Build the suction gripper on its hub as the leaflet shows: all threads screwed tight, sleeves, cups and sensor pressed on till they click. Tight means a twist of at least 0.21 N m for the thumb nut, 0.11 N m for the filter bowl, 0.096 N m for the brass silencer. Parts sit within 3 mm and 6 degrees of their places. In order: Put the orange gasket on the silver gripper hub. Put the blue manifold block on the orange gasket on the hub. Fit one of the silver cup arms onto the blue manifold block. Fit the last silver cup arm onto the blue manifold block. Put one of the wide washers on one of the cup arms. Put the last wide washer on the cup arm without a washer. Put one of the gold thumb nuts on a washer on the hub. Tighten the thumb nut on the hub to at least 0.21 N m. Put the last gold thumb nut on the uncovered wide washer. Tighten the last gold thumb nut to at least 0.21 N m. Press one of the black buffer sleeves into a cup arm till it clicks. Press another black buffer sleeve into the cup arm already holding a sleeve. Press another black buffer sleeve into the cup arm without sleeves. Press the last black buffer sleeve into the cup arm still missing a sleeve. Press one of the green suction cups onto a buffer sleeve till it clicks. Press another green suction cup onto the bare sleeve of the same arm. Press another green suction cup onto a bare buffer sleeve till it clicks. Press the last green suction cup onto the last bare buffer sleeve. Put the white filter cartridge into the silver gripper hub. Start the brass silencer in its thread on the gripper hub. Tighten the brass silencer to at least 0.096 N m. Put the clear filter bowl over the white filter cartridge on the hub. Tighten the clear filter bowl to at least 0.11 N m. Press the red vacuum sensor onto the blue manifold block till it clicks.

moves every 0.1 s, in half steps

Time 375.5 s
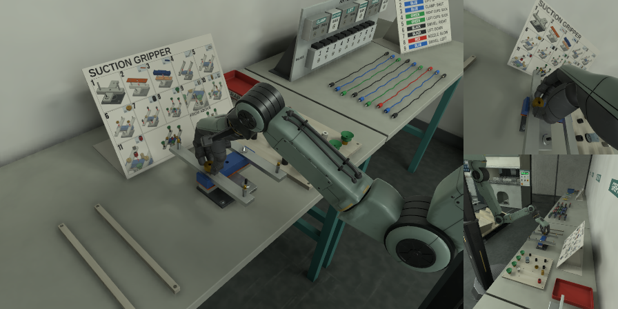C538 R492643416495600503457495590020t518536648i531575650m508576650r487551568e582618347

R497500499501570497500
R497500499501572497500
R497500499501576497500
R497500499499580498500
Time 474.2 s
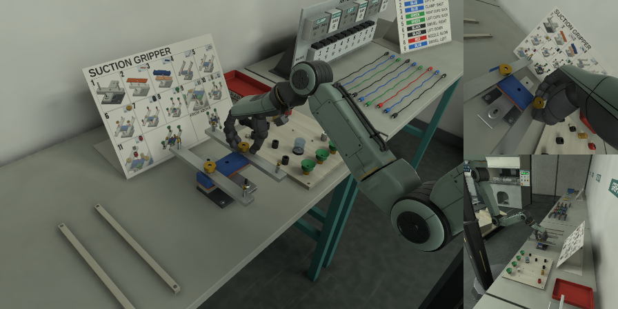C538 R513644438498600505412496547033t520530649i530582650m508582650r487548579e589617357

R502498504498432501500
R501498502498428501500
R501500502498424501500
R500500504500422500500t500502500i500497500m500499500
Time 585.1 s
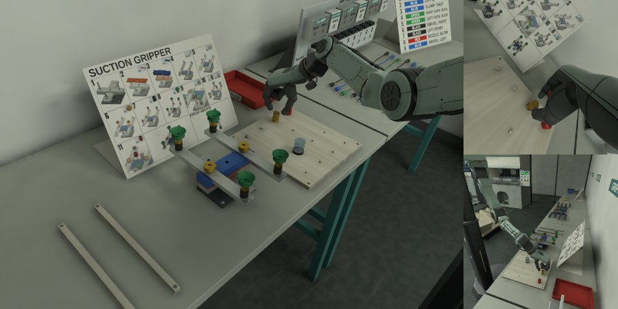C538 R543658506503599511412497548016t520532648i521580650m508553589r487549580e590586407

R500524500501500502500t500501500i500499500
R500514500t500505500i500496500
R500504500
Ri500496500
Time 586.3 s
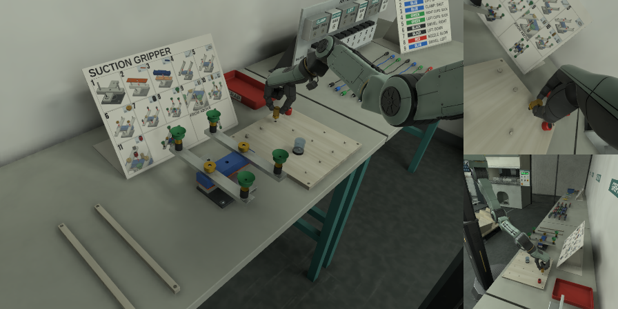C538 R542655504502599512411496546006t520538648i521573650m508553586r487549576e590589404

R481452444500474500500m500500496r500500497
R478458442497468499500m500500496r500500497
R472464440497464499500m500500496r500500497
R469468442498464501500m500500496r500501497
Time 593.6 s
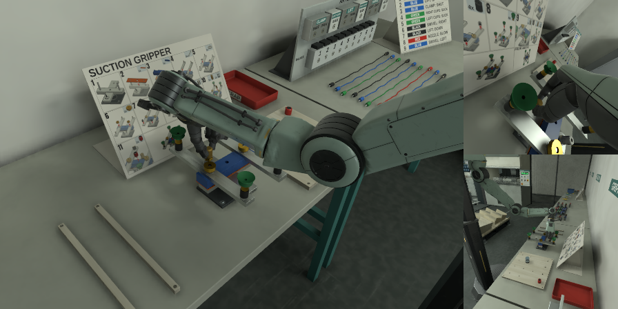C538 R490650439513599499551494586006t520538648i521572650m508554575r486552567e545592368

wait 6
Rt502510497i501492497
R500500500t500503499i500498499
Rt500499500i500501500
hold
R500500500500494500500t500499500
R499500498500470500500t501499500i500501500
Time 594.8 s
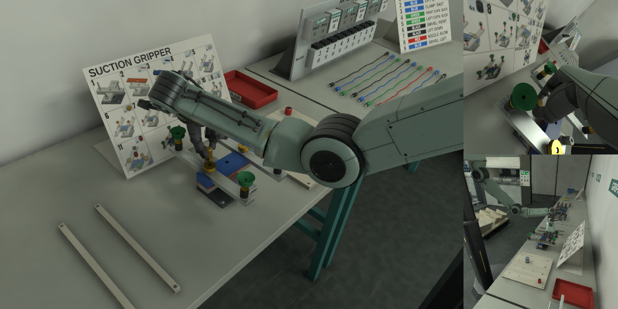C538 R490650439513599499550494587009t520536649i521574650m508554575r486552567e545593367

R501500497498446501500t501499500
R503502496498434501500i500501500
R501500497499430503500
R501500497499428503500
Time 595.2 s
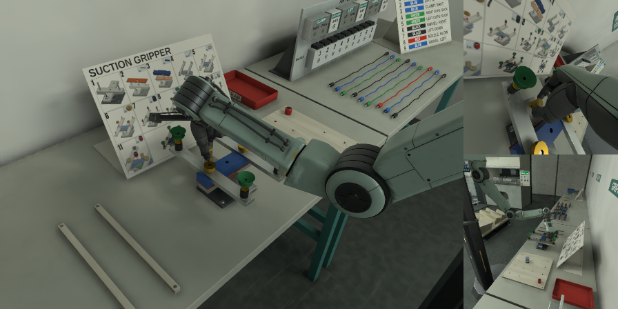C538 R490650439512599503512496599010t521535649i521576650m508554575r486552567e559605361

R502500499501428502500
R502502499501432502500
R502502499500434500500
R502500499498436501500
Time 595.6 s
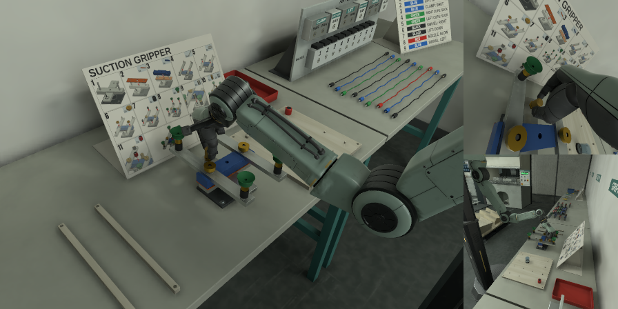C538 R490650439509599509460496591011t521535649i521576650m508554575r486552567e571611359

R502500499499438503500
R500500500499438503500
R502502499498438501500
R502500499498438501500
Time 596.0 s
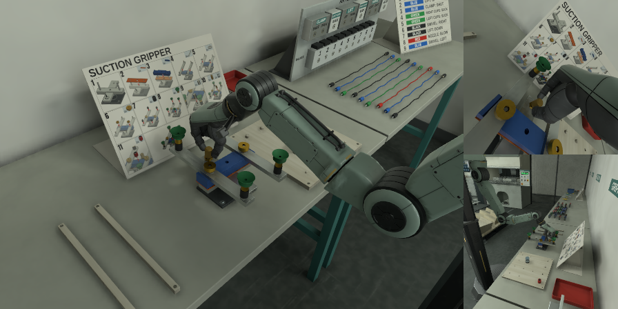C538 R490650439504599512418496558011t521535649i521576650m508554575r486552567e576613361

R500500500498438501500
R501500502498438501500
R501500502498436501500
R503500501496434502500
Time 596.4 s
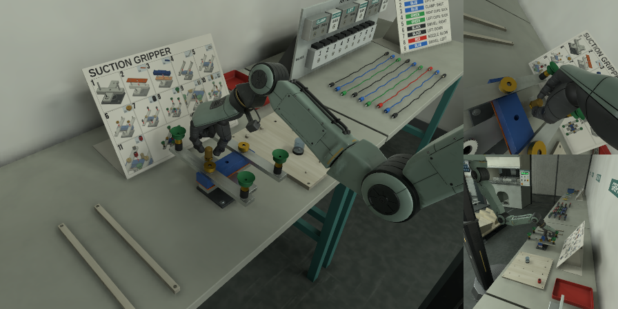C538 R490650439499599513402496520011t521535649i521576650m508554575r486552567e576610368

R503500501496432502500
R501498502498436501500t499503500i500497500m500499514r501497512
R500498500497450499500t499505500i499500500
R500498500497482499500
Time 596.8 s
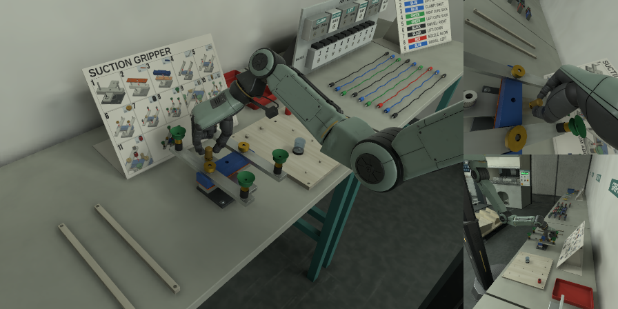C538 R490650439492599510405496468008t520537649i521575650m508552586r487549577e572603379

R500500500497528499500t500502499i501496499m500500503
R500500496500562500500t500506498i501491498m500500497r500500498
R498498496500570500500t501509497i502488497r500500496
R498500496500568500500m500500496
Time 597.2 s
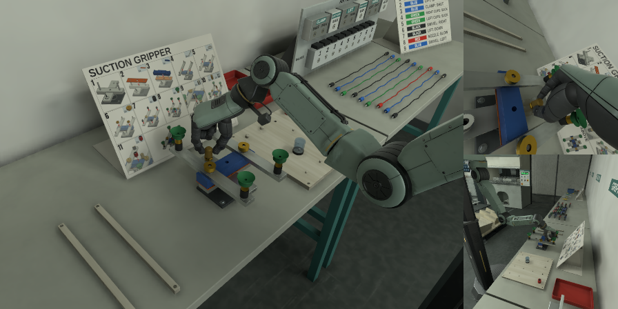C538 R490650439496599511400496503006t519538648i521574650m508553586r487549577e576609371

R499500498500566500500t502510497m500500496r500500497
R499500498502564499500i501489497m500500496r500500497
R499500498503564501500m500500496r500500497
R499498498503564501500t503510498m500500496r500501497
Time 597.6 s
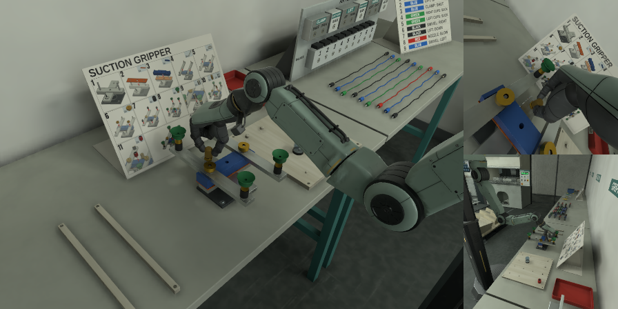C538 R490650439501599511410496544005t519539648i521574650m508553582r487549574e577613362

R497500499502564499500r500501497
R498500501500564500500m500500497r500501497
R498500501500564500500m500500497r500501497
R497500499502562499500
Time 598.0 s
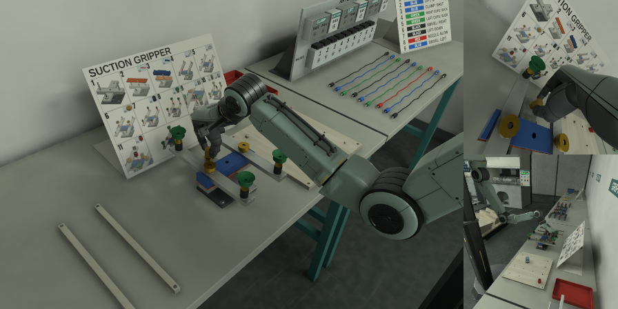C538 R490650439505599509441496581005t519539648i521573650m508553578r487550570e573612359

R497500499501566497500m500501498r500501498
R498500501501570497500
R498500501502572499500
R498500501502572499500
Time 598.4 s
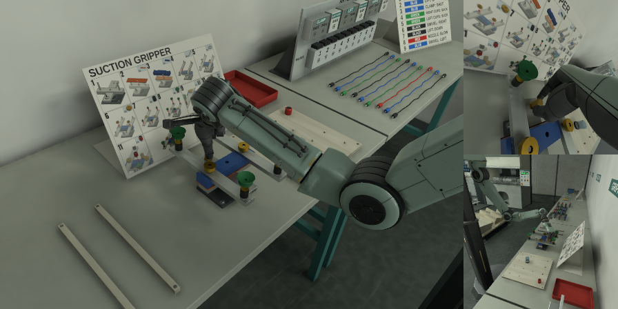C538 R490650439510599505488496599006t519539648i521573650m508554576r487551568e562607360

R498500501499572498500
R498500501499570498500t502507498i501493498
R498500501499558498500t500502499i500498499
R500500500499534498500t500499500i500501500
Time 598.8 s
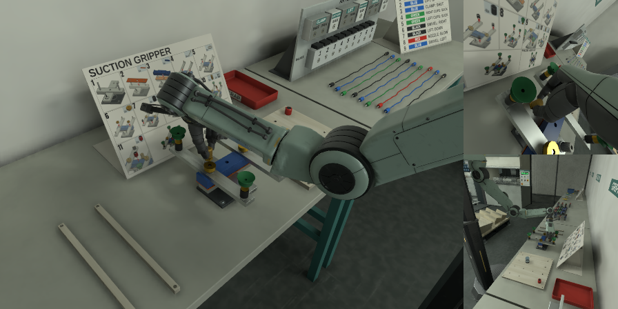C538 R490650439511599499543496590006t519538648i521574650m508554576r487551567e548596366

R499498498500492500500
R501498497500456500500t501499500i500501500
R503500496502440499500i500501500
R501500497500432500500t500498500i499501500
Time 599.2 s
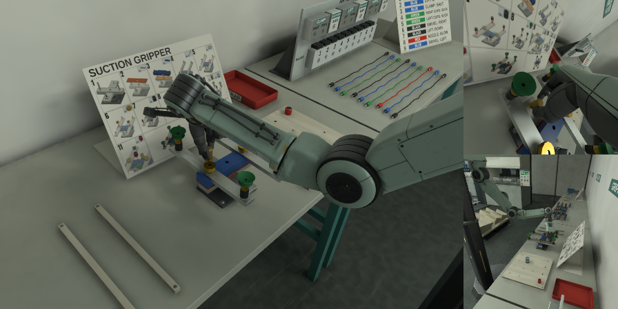C538 R490650439512599502521496598009t519537648i521576650m508554576r487551567e554601363

R502500499500428500500i500501500
R502500499501428502500t500499500
R502500499501432502500i500501500m500500501r500500501
R502500499501434502500m500501504r500498506
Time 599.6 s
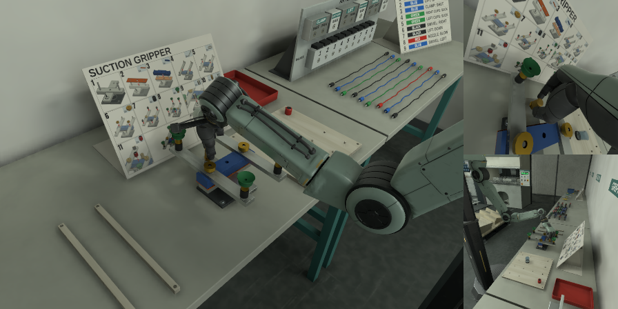C538 R490650439510599508468496595011t519535648i521577650m508554576r487551568e568610359

R502500499499434503500m500500506r500499506
R503500501498436501500m500499505r500499507
R501500502498438501500m499498508r500499506
R501502502499438503500r500499505
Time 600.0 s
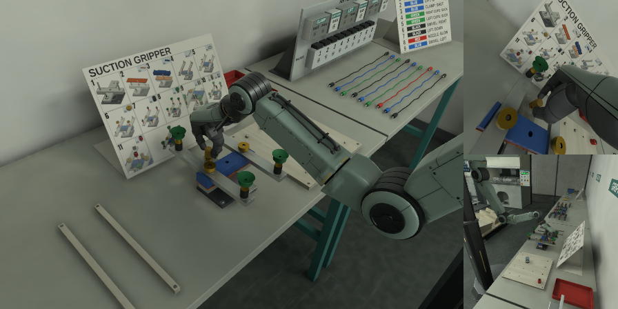C538 R490650439506599511431496573011t519536648i521578650m508553582r487549575e575613360

R503500501499438503500m500500506r500499504
R502500499498438501500
R500500500498438501500m500500502
R501500502498438501500
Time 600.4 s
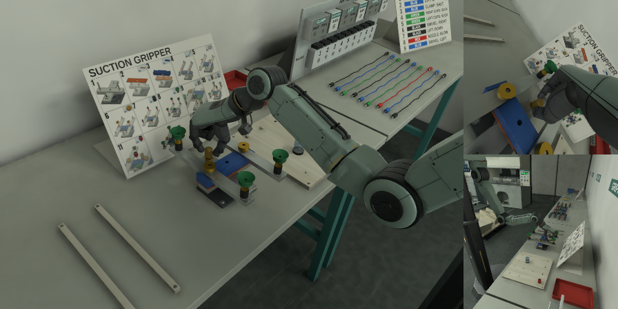C538 R490650439500599512406496533011t519536648i521578650m508553589r487548580e577612365

R502500504498434501500
R503500501498432501500
R503498501498436501500t500501501i500496500
R501498502497448499500t500504501i500495500
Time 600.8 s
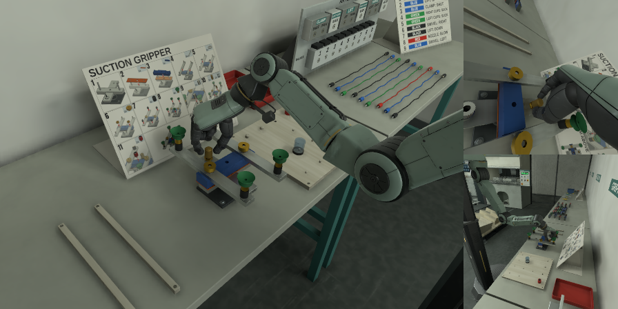C538 R490650439494599511401496484010t519535648i521578650m508552589r487548580e574606376

R500498500497472499500
R500500500497518499500t501503499i501496499
R499500498497556499500t501506497i501493497m500500497r500501497
R500500496500570500500m500500496r500500496
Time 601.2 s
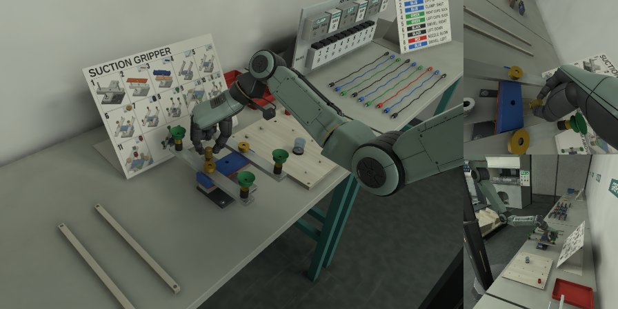C538 R490650439494599510402496480007t519538649i521574651m508552589r487548580e574606375

R501498497501570502500t501506498i501493498
R499498498501566502500t502509498i502490497m500500496r500500497
R497498499502564499500i502489497m500500496r500500497
R499498498502564499500t502509498m500500496r500500497
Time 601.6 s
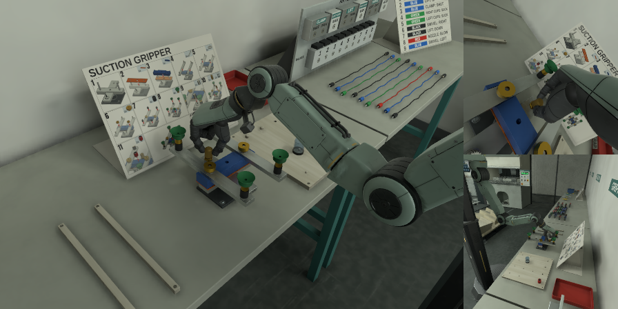C538 R490650439499599511405496531005t519539648i522574650m508552584r487549575e577612364

R499498498502562499500i501489497m500500496r500500497
R499498498502562499500m500500496r500501497
R497498499500562500500r500501497
R498498501500562500500t502509498m500500497r500501497
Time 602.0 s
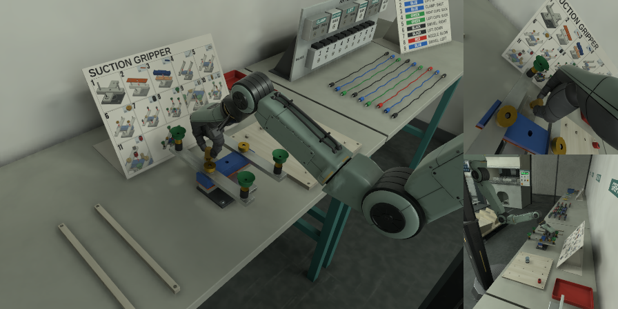C538 R490650439505599510429496571005t519539648i521574650m508553579r487549571e575613359

R500498500502564499500
R499498498502566499500m500501498r500501498
R497498499502568499500
R498500501502570499500
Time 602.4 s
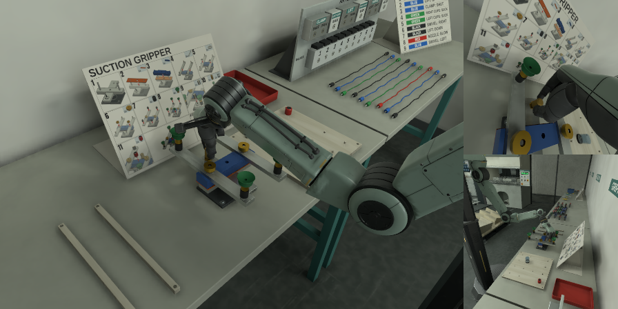C538 R490650439509599506477496597006t519539648i521573650m508553576r487550568e566609359

R498500501501572497500r499501499
R498498501501574497500
R498498501501574497500t502508498i501491497
R498498501500562500500t501503499i501496499r501500500
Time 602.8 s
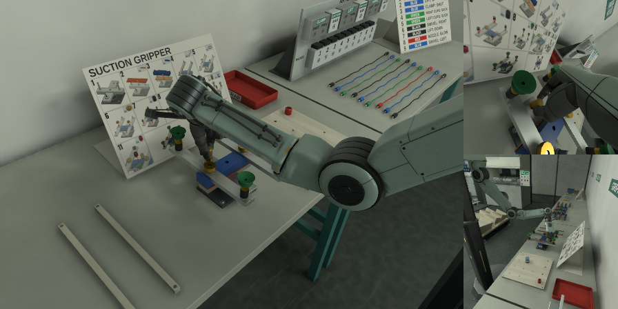C538 R490650439511599501525496597006t519539648i521573650m508554576r486551567e552599364

R500498500500546500500t500499500i500501500r501499501
R500498500499526498500
Ri500501500
Rt501499500i500501500
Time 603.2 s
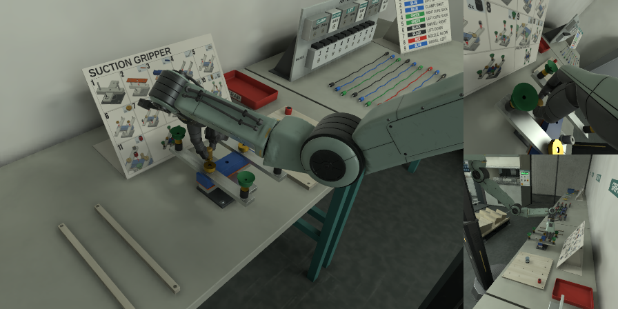C538 R490650439512599498551496586008t518537648i521575650m508554576r487550568e545592368

R500500500500500500500i500501500
Rt501498500
R500500500500498500500t500499500
R499500498500478500500i499501500m500498503r500499504
R501500497500452500500m500500505r500499506
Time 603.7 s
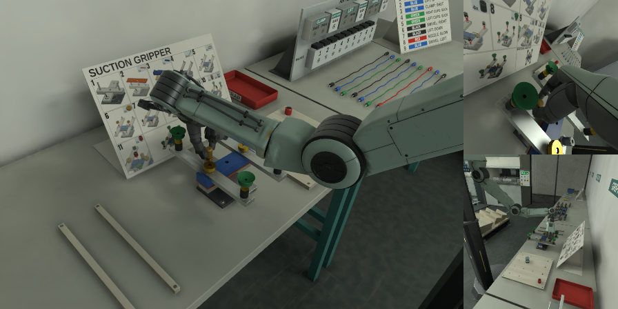C538 R489650439512599498545496589010t519535648i521576650m508553577r487550569e547594367

R503498496500440500500m500497507r500498507
R504498498501434502500m500500508r500499507
R502500499501430502500
R502502499501428502500m500502504r500500504
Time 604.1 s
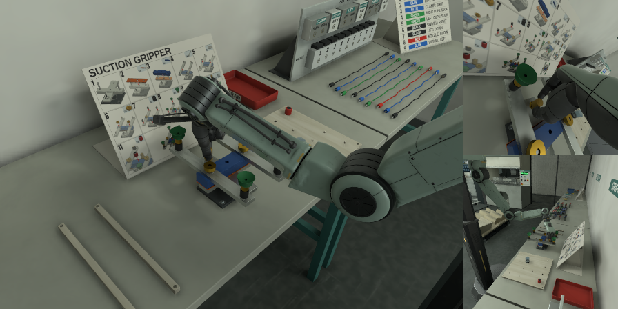C538 R490650439511599504497496600010t519535648i520577650m508552586r487548578e561606361

R502500499501430502500m500500503
R502500499501432502500m500500503
R502500499501436502500
R502500499498438501500
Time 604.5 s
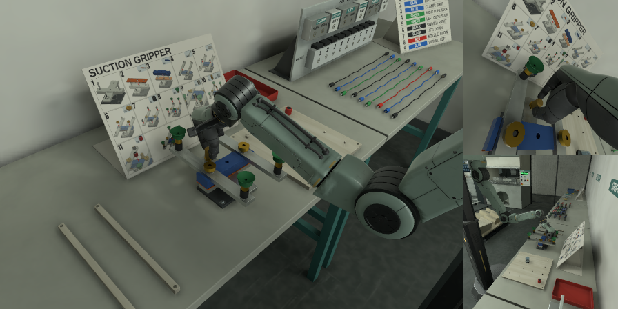C538 R490650439508599510448495585010t519535648i520577650m508552589r487548580e572612358

R500500500498438501500
R501500502499438503500
R503502501499440503500
R503500501498440501500
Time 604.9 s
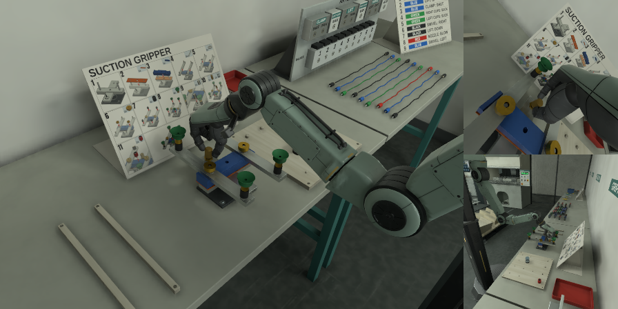C538 R490650439502599512415496552010t519535648i520577650m508552589r487548580e577613361

R501500502498438501500
R500500500498438501500
R501500502498436501500
R501500502497432499500
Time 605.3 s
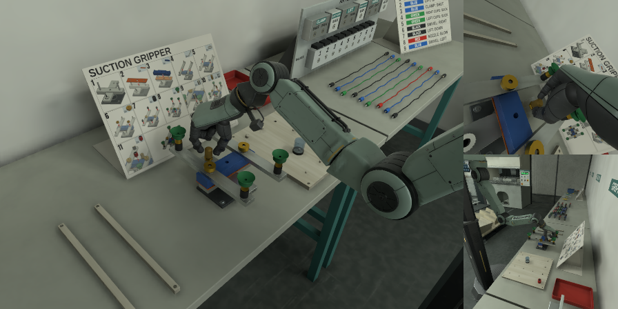C538 R490650439497599513401496513010t519535648i520577650m508552589r487548580e576610369

R501500502497430499500
R501498502496436500500t500502500i500496500
R503498501496450500500t501504500i501495500
R502498499498482501500
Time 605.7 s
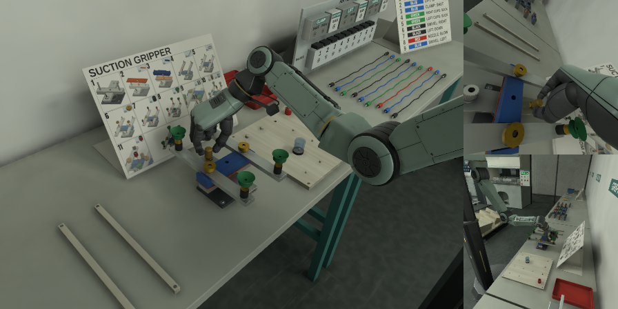C538 R490650439492599509408496461008t519537648i521575651m508552589r487548580e571602381

R499500498500528500500t500502500i500497499
R500500496499562498500t500505498i501493497m500500498r500500498
R500500496500572500500t501510497i501489496m500499496r500500496
R499500498500568500500i502489497
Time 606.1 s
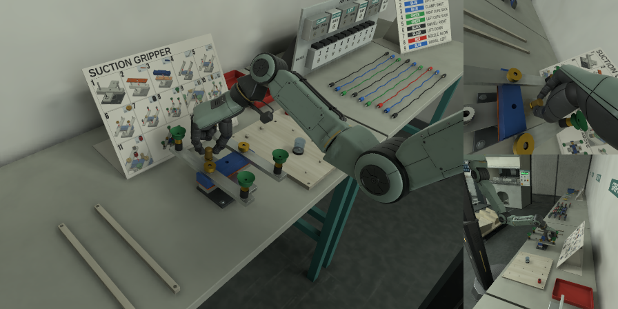C538 R490650439496599511400496496005t518538648i521574650m508552588r487548578e575608372

R500498500500566500500m500500496r500500496
R500498500501566502500t503509498m500500496r500500497
R499498498501564502500m500500496r500500497
R499498498502562499500m500500496r500500497
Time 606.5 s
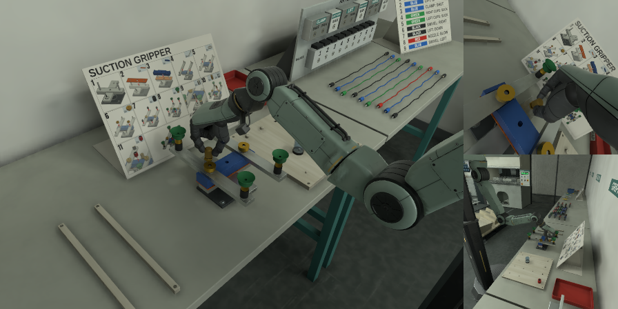C538 R490650439500599511410496543005t519539648i522574650m508552583r487548573e577612363

R497500499502560499500
R497500499502562499500m500500496r500501497
R499498498500564500500
R499500498500564500500
